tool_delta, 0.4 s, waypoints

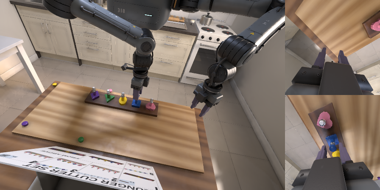R 30 495 522, 0 100 -1, -33 -1 -94, 42. L 306 446 404, 0 100 0, -51 0 86, 42. Base. Camera 604, 8 69 72, 99 -11 0

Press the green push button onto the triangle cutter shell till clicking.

R487526480500500501500 L500500500 B500500500
